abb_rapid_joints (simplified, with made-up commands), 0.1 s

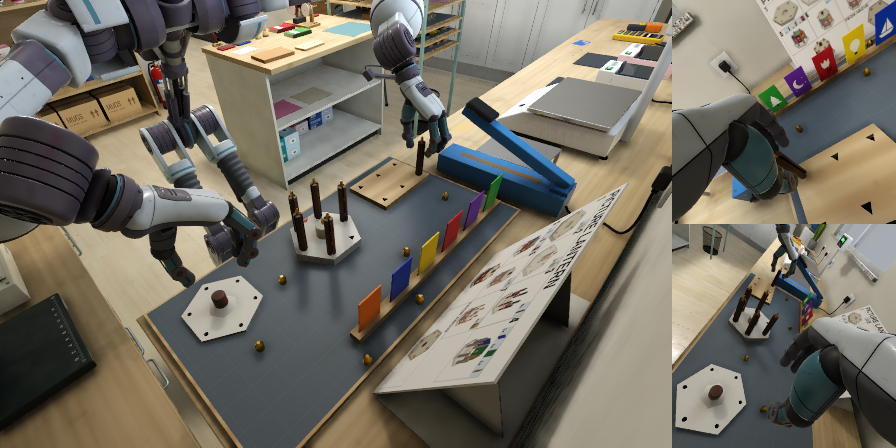R joints 92 57 -52 89 105 -83 -53, 742 -326 214, 0 0 -100, 17 99 0, 62, tips 21 17 153, 30 99 155, 5 99 155. L joints 125 69 -112 121 50 -57 68, 681 303 116, 0 0 -100, -100 -1 0, 42, tips 21 -27 153, 30 -89 154, 6 -89 154. Torso joints 432. Base. Camera 1161 -437 610, -57 49 -66, 70 71 -7
T_ROB_R: MoveAbsJ [91.9,56.5,-51.7,88.6,104.9,-83.0,-52.7], v10, fine, tool0;
T_ROB_R: g_MoveTo 61.8;
T_ROB_R: Set_thumb [21.1,16.8,153.2];
T_ROB_R: Set_index [29.9,99.0,154.6];
T_ROB_R: Set_middle [5.5,98.8,154.5];
T_ROB_L: MoveAbsJ [125.5,68.5,-111.8,121.4,49.9,-57.3,68.0], v10, fine, tool0;
T_ROB_L: g_MoveTo 42.2;
T_ROB_L: Set_thumb [21.0,-26.5,152.9];
T_ROB_L: Set_index [29.5,-89.3,154.3];
T_ROB_L: Set_middle [6.0,-88.9,154.3];
Set_torso [431.9];
Set_base [0.0,0.0,0.0];

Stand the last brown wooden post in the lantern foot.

T_ROB_R: g_MoveTo 62.0;
T_ROB_R: Set_thumb [21.1,16.5,153.2];
T_ROB_R: Set_index [29.9,98.4,154.6];
T_ROB_L: g_MoveTo 33.9;
T_ROB_L: Set_thumb [21.0,-31.6,152.9];
T_ROB_L: Set_index [29.5,-85.3,154.3];
T_ROB_L: Set_middle [6.0,-83.9,154.3];
